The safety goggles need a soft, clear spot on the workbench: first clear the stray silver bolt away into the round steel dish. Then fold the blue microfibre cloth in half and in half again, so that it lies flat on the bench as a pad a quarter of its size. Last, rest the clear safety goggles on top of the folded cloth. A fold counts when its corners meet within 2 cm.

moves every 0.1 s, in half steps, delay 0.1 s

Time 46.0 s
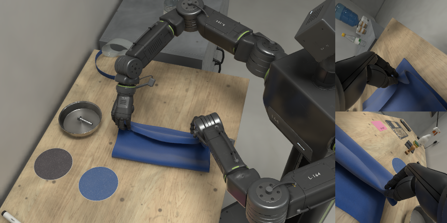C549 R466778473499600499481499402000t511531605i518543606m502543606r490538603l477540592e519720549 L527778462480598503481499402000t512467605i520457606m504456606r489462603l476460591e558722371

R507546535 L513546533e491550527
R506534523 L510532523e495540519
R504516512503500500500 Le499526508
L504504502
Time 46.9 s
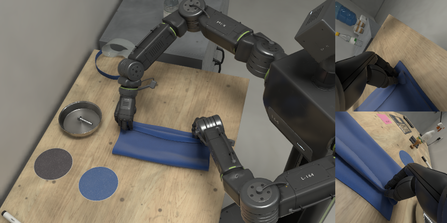C549 R467787480499600500481500402000t511531605i518543606m502543606r490538603l477540592e522722551 L529787468479598503481499402000t512467605i520457606m504456606r489462603l476460591e556730375

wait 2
Rt503519493i499489496m502496498r499502500l500502500 Lt502482493i497508497m500504498r500498500l500498501
Rt502505497i500501499m501505499r499507500l498511501 Lt501496497i498498499m500495499r499490501l498491502
Rt502491499i500514500m501512499r498520501l498520501 Lt501511499i499486500m500488499r498480500l498481501
Rt501485500i500518500m500516500r500519500l500520500 Lt501517500i499482501m500485500r500481500l500478500
Rt501483500i500519499m500517500r500518500l501513499 Lt502520500i499481499m500484500l502485499
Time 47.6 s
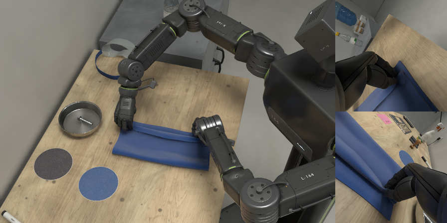C549 R467787480499600500481500402004t512531604i518546606m503548605r488545603l475549593e522722551 L529787468479598503481499402002t511467604i519453606m504452605r489453603l475452593e556730375

Rt500490500i500511499m500510500r502509499l501506499 Lt500511500i499490499m500490500r501491499
Ri500503500l501504499 Li499497499m500496500l501497499
hold
R503478500500494500500i500499500r500501500 L504480499500494500500t500499500i500501500e500496497
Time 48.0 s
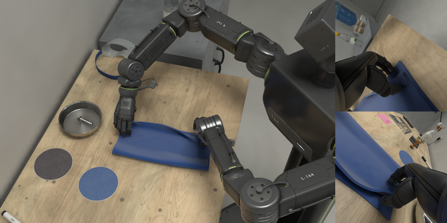C549 R467787480499600500481500402035t513516604i518563605m503563605r490562602l476563592e522722551 L529787468479598503481499402035t512485604i517437605m503437605r489438602l477436592e556730375

R503444500500484500500 L504446499500482500500e503488490
R510422500500472500500t500501500 L502424496502470499500
R525420496500464500500 L501424492503462498500
R542440492500458500500 L502444486505458496500
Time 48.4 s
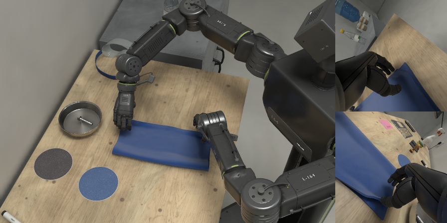C549 R467778480499600500492500400034t513516604i518563605m503563605r490563602l477564592e522721551 L529778467480598501493499400034t513484604i518437605m503438605r489437602l476435592e557726373

R557466491501456502500 L501466482506458495500
R567486488503456500500 L501484479508458494500
R574498488503456500500 L500496477509458493500
R576504486503456500500 L501502476509458493500
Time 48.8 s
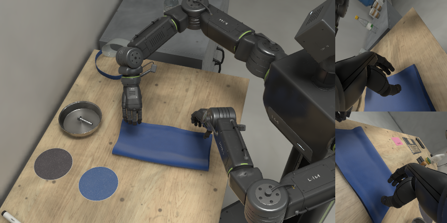C549 R477773479498600501518501402034t513516604i518563605m503563605r490563602l477564592e523720552 L529773464483599500518503402034t513484604i518437605m503438605r489437602l476435592e559723369

R575506489503456500500 L501504476509458493500
R575506489503456500500 L501504476509458493500
R575506489502456499500 L501504476508456491500
R574506488502454499500 L501504476510458490500
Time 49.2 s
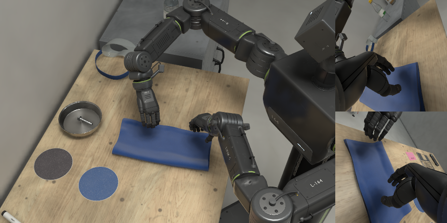C549 R488773477497600501540503408034t513516604i518563605m503563605r490563602l477564592e524721553 L529773461487599502540507409034t513484604i518437605m503438605r489437602l476435592e561726366

R573506489503454500500 L501506476511458491500
R573506489503456500500 L501506476509458493500
R573506489503456500500 L501506476509458493500
R573506489503456500500 L501504476508458491500e510518490
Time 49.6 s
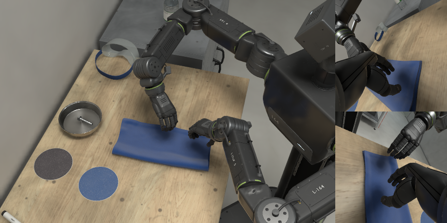C549 R502775475496600502566504425034t513516604i518563605m503563605r490563602l477564592e523721552 L529775456492600505565509425034t513484604i518437605m504438605r489437602l476435592e564732362

R573506489503456500500 L503504478508458491500e508518494
R574504488503456500500e483490485 L501504476509458493500e508510491
R574504488502456499500 L501506476509456493500e507508492
R575504489503458500500 L500506474509456493500
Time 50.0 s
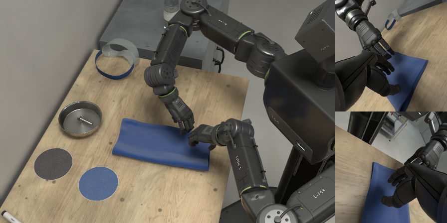C549 R514776473494600502583506445034t513516604i518563605m503563605r490563602l477564592e521720550 L529776452495599510583509445034t513484604i518437605m503438605r489437602l476435592e565734360

R575506489503458500500 L501506476508458491500
R577506488501456502500 L501506476508458491500e505510496
R577506488502456499500 L502506473508458491500e502494496
R564504491502464499500 L503504478506466495500e501486494
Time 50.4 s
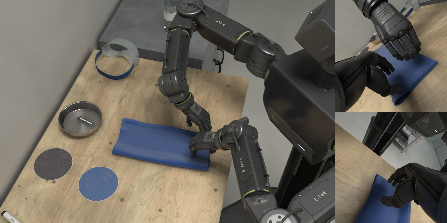C549 R527777471493600502595507469034t513516604i518563605m503563605r490563602l477564592e516719545 L528777448498599514595507469034t513484604i518437605m503438605r489437602l476435592e566736359

R539502495 L502502486503480498500e499488498
R519500498500492500500
hold
L503498500
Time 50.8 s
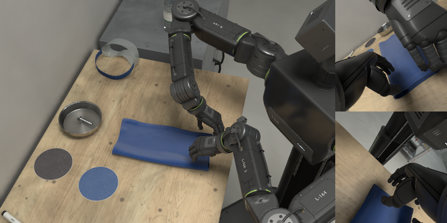C549 R533778470493600502598507481034t513516604i518563605m503563605r490563602l477564592e515718543 L528777446498599517598505481034t513484604i518437605m503438605r489437602l476435592e566734359

hold
R502514499 L504514499e498494501
R502542499500502500500 L509542498500502500500e500498500
R502558499500504500500 L509558498e502508499
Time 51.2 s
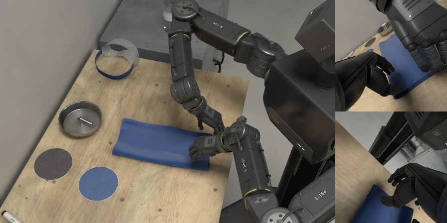C549 R533778470493600501598507481034t513516604i518563605m503563605r490563602l477564592e514719543 L528778446498599516598505481034t513484604i518437605m503438605r489437602l476435592e566734359

R502554499 L509554498500502500500e504520499
R503540500 L506542498500502500500e504520499
R503530500 L504532499
R504522499 L503522500
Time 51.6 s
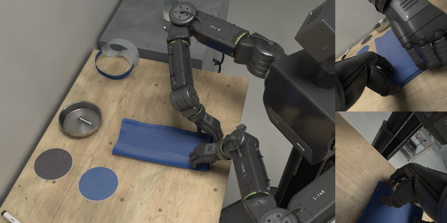C549 R533788470494600502598507479034t513516604i518563605m503563605r490563602l477564592e513721542 L529787446498599516598505479034t513484604i518437605m504438605r489437602l476435592e566736359

L503512500
hold
R503502500 Lm500499500r501500500
hold
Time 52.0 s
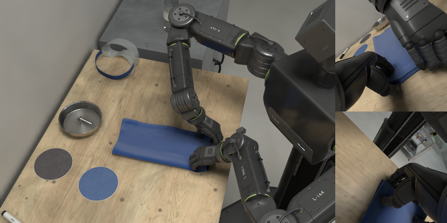C549 R533790470493600502598507479035t513516604i518563605m503563605r490563602l477564592e513722541 L529790446498599516598506479034t513484604i518438605m504438605r489437602l476435592e567738359

hold
Rt500502500i500498500m500498500r500497500l500497500 Lt500498500i500502500m500502500r500502500l500504500
R502502499t500504500i500496500m500496500r500495500l500494500 Lt500496500i500504500m500504500r500504500l500506500
Rm500496500r500495500 Lt500496500m500504501
Ri500496500m500496500r500495500l500495500 Lt500496500i500505500m500504501r500504500l500505500
Rt500504500i500496500m500496500r500495500l500495500 Lt500497500i500505500m500504500r500504500l500505500
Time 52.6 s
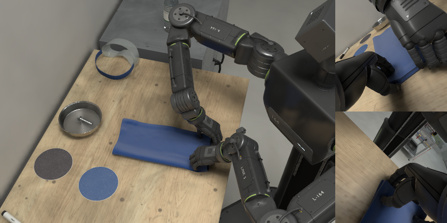C549 R533790470493600502598507479030t512516604i518559605m503559605r490558602l476559592e513722541 L529790446498599516598506479027t513480604i518440605m504440605r490440602l476441592e567738359

Ri500496500m500496500r500495500l500495500 Lt500497500i500505500m500505500r500504500l500505500
Rt500505500i500496500m500496500r500495500l501495500 Lt500497500i500505500r500504500l501505500
Ri500496500m500496500r500495500l501495500 Lt500496500i500505500m500504500r500504500l501505500
Rt500506500i500496500m500496500r500495500l500495500 Li500506500m500504500r500504500l500505500
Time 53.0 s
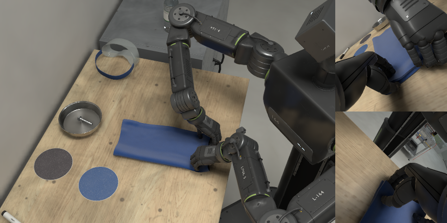C549 R533790470493600502598508479026t513517604i518555605m503555605r490553602l476554592e513722541 L529790446498599516598506479021t513478604i518445605m504444605r490443602l477446592e567738359

Rt500501500i500496500m500495500r500494500l500495500 Lt500496500i500506499m500504500r500504500l500505500
Ri500496500m500495500r500494500l500495500 Lt500496500i500507499r500504500l500505500
Ri500495500m500495500r500494500l500495500 Lt500496500i500506500m500504501r500504500l500505500
Ri500495500m500495500r500494500l500495500 Lt500496500i500505500r500504500l500505500
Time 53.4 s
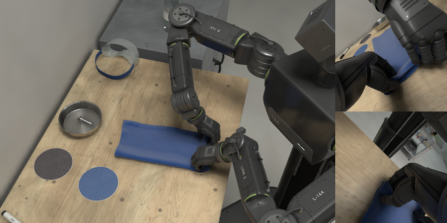C549 R533790470493600502598508479020t513517605i518550605m503549605r490546603l477547592e513722541 L529790446498599516598506479011t513473604i518451605m504449604r490448602l477453592e567738359

Ri500495500m500495500r500494499l500495500 L503504498t500496500i500506500m500504501r500504500l500505500
Ri500495500m500495500r500494499l500495500 Lt500496500i500507499m500505500r500504500l500505500
Ri500495500m500495500 Lt499495500i500508498r500504500
Ri500495499m500495500 Lt499494500i500508498m499505500r500504500
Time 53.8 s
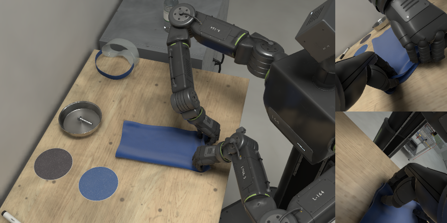C549 R533790470493600502598508479015t513517605i518544606m503544605r489540602l476541592e513722541 L529790446498599516598506479005t513471605i518455606m504453605r490453602l476459592e567738359

Ri500494498m500494500 Lt499492499i499504499m499505500r500505500
Rt501512499i499496499m500498499 Lt500495499m500501500r500506500
Rt501520496i499494497m501497497 Lt500487496i498508497m500503499r500507500
Rt502526493i499492496m501495496 Lt501480493i499512495m501505498
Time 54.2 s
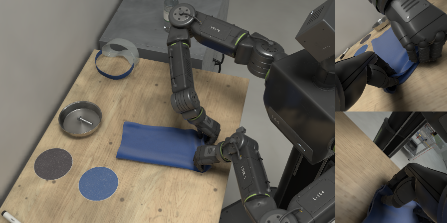C549 R533790470493600502598508479010t512517605i518539604m503540606r489538602l476540592e513722541 L529789446498599516598506479002t513470606i518455606m503455606r490457602l477460592e567738359

Rt502523494 Lt502476490i499515494m500506497
R503500500 L504502499
R503488498 L504492499
R502472496t503520494i497492497m501494497 L504476502
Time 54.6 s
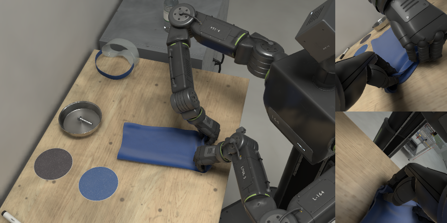C549 R533790470493600502598508479003t512524604i519539604m503541605r489538602l476540592e513722541 L529789446498599516598506479000t515468606i522457606m503456605r490461603l477460592e567738359

R502448496 L504450502t500477491m501505498
R502434499i498490496m501493497e508476507 L504432502
R504446499t503519494 L504444502i493511495
R504470499
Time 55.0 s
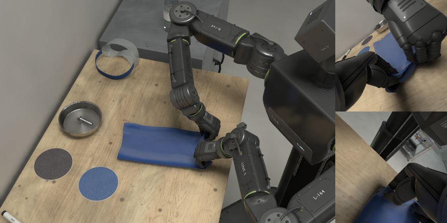C549 R533783470493600501598507479003t511525604i514540604m504541606r489539602l476540592e514720542 L529783446498599516598505479000t514468605i523458605m503456605r490462602l477460592e566734359

Rm499493497 L503490500i495513495
Li500515494
Ri502489495m500492496
hold
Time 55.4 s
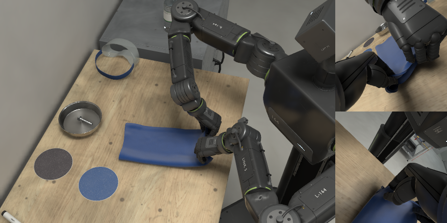C549 R533779470493600502598507479003t510525604i515540604m503540606r489538602l476540592e514718543 L529779446498599516598505479000t513468605i517457606m503456605r490462602l477460592e565732359

Rt504520493
Lt501477491
hold
R503498500
R504478492 L501482492
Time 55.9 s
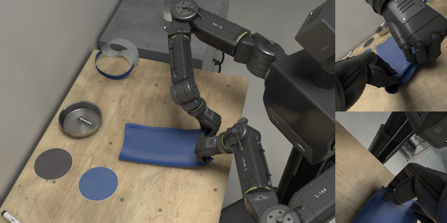C549 R533779470493600502598507479002t511525604i515539604m506540606r489538602l476540592e514718543 L529779446498599516598505479000t514467606i520458606m503456605r490462602l477460592e565732359

R506452482 L500456480m500506497e509464483
R507448479 L500452477
L502466486
R503488495 L503488495m501505498
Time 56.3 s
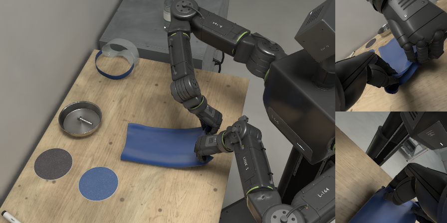C549 R534773467493600502598507479002t511525604i515539604m506540606r489538602l476540592e513716541 L529773444498599516598505479000t514467606i520458606m502457605r490462602l477460592e567726356

hold
hold
hold
hold
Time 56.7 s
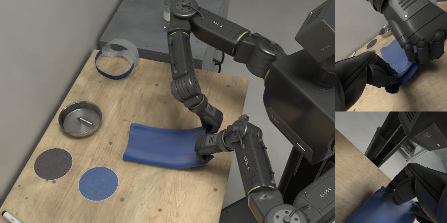C549 R534772467493600502598507479002t511525604i515539604m506540606r489538602l476540592e513716541 L529772443498599516598505479000t514467606i520458606m503457605r490462602l477460592e567726356

R465488507497500502500 L465488507496500501500
R426476515492500503500 L426476515491500502500
R396468523488500504500e520494522 L396466523488500501500
R390468525487498505500e517472515 L392466524488498501500
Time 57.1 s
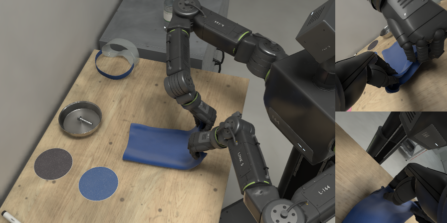C549 R523769469492600498597507479003t511525604i515539604m506540606r489538602l476540592e515716544 L519769445498599512598504479000t514467606i520458606m503457605r490462602l477460592e563723361

R390474525488498507500e511456504 L392472524491498505500
R392482524489498511500e507456499 L393482523494500505500
R395498521490498513500e501468494 L395498521498500507500
R398514522488498514500e497486492 L398514519
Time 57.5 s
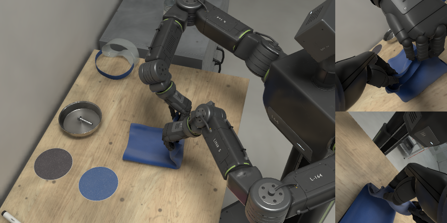C549 R506766473489599491597509479003t511525604i515539604m506540606r489538602l476540592e517711545 L502766449497600508598504479000t514467606i520458606m503457605r490462602l477460592e558720370

R402530524490498516500 L404532520503500508500
R406538523490498516500 L408540519505500506500
R422544520493500513500 L424544516505500506500e485554555
R438544515495500509500 L437546511e489554551
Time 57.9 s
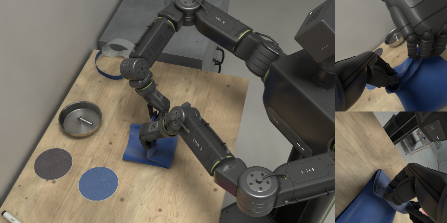C549 R487772477481597483597515479003t511524604i515539604m506540606r489538602l476540592e515710543 L483772453495599509597507479000t514467606i520458606m503457605r490462602l477460592e553726382

R453546511498500507500 L452548507
R462548510 L461550505
R465550510 L467550506
R467548510 L468548505
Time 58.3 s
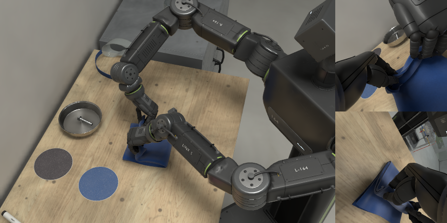C549 R479780478479596482596517479003t511524604i515539604m506540606r489538602l476540592e513711540 L475780454494599510597508479000t514467606i520458606m503457605r490462602l477460592e553732388

R479534506 L480534503
R491516502 L490518500
hold
L503500498501500502500
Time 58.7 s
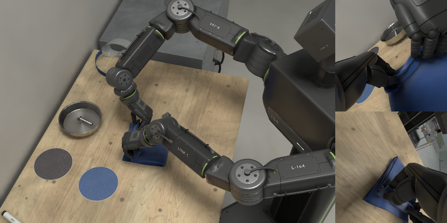C549 R475785479478596482596518479003t511524604i515539604m506540606r489538602l476540592e511713537 L471785455494599510597508479000t514467606i520458606m503457605r490462602l477460592e552736394

R503498500
hold
Rt503520494i501490496r500501500 Lr500499500
R501496502t502510498i502498499m497503500r499510503l497509502 L504498499t500486494i497506497m500500499r499494501l499495501
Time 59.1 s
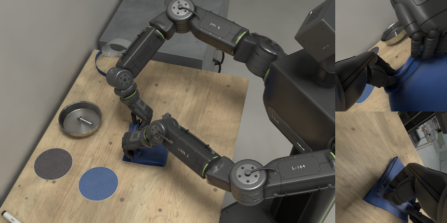C549 R475785479478596482596518479003t511524604i516539604m506540606r489538602l476540592e511713537 L471785455494599511597509479000t514467606i520458606m503457605r490462602l477460592e552736393

R500494500t501490501i501519503m497519502r498528503l497525502 L504496499t499502498i498493500m500490500r499486501l498485501
R500492500t500475500i500539502m499537500r499537501l499537499 L506494498t498513499i499483501m500483500r499480501l499479501
R500492500t501472500i500538500m499536498r500531498l502528497 L506494498t499515499i499481499m501483500r500485500l500484500
R502492499i500527498m499523497r502518497l502517496 L506492498t500515500i499484499r501492499l501492499
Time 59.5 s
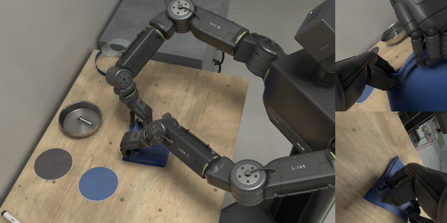C549 R475785480478596482596518479052t512506605i518570607m504571608r488572604l474573592e511713537 L471785455493599511597509479019t513475604i519445606m503443605r489444603l475441593e552736393

R502490499t500492499i499515496m499509498r502509498l503508497 L507490499t500511499i499494499m500496500r501494499l502496499
R502488499i499509497r501504499 L507488499t500503500
R503482500i500503499 L506482498i500501500r500497500
R503464500500510500500i500498501 L503462498t500498500i500501500
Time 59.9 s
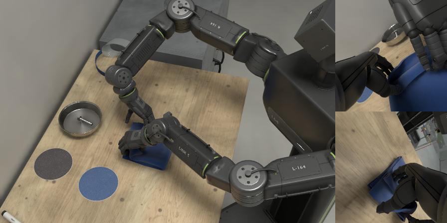C549 R475783480478596482596518479072t512498605i517585604m503580605r489581602l477580590e511712538 L472783455493599511597509479033t513484604i518438605m503439605r490439602l477438592e552735392

R504446502500520500500i500496502e516482518 L505440496t500495500i500502500m500501500r500504500l500504500
R501434512497532500500 L520422477498508501500t501491499i500504500m500502500r500505500l500505500e500456464
R499436524497538500500 L540416454497516500500t500499500i500501500m500501500r500499500l500499500
R497450538496542498500 L559428423494526499500t500502500i500499500r500497500
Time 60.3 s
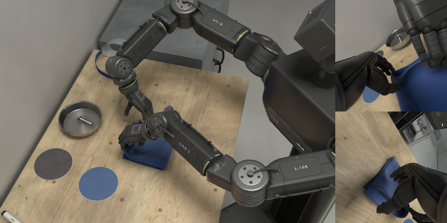C549 R474774481476596484593518467071t512498604i517581606m503580606r489581602l477581589e514710541 L473773453493599510597509477025t513478604i518441605m503440605r490443602l477441592e552731390

R495468545496544498500 L573444405493534498500m500499500
R494484551493546498500 L579456393493538498500
R492490552493546498500 L582462390493540495500e560482385
R494494553493544498500 L582462390492540496500
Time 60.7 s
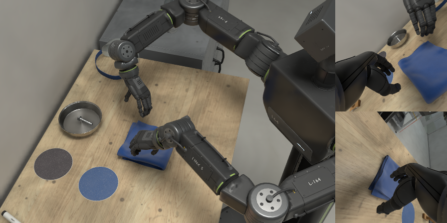C549 R473769490473596488579514440070t512498604i517581606m503580606r489581602l477581589e523715551 L487763434495600507589507456030t513482604i518439605m503439605r490439602l477437592e561725365

R494494553493544498500 L583460392492540496500
R494494553496544498500 L582460390492540496500
R494494553496544498500 L582462390493540495500
R492494552494544499500 L582462390493540495500
